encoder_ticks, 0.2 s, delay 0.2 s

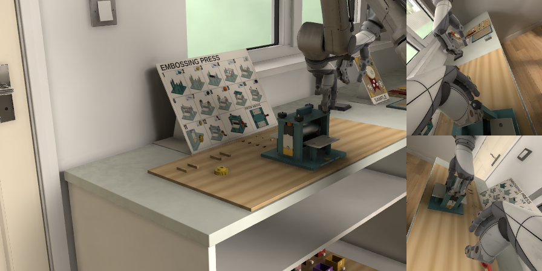R joints 89 88 -76 123 111 -50 -7, 565 -254 956, 0 0 -100, 51 86 0, 29, tips 15 28 134, 25 73 135, 7 73 135, -11 43 71. L joints 140 34 -131 123 121 1 14, 525 -52 911, -2 0 -100, -37 93 1, 28, tips 15 -28 134, 25 -73 135, 7 -72 136, -10 -44 71. Torso joints 555. Base. Camera -283 1229 1281, 69 -67 -29, -70 -71 -3
3061,3047,1186,3451,3311,1477,1971,29,15,28,134,25,73,135,7,73,135,-11,43,71,3638,2437,553,3447,3430,2060,2210,28,15,-28,134,25,-73,135,7,-72,136,-10,-44,71,555,0,0,2048

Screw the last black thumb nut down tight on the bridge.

3062,3045,1185,3451,3308,1477,1975,29,15,28,134,26,73,135,7,74,135,-11,43,70,3825,2198,400,3474,3717,2236,2354,28,15,-29,134,25,-72,135,7,-72,135,-11,-44,71,555,0,0,2048
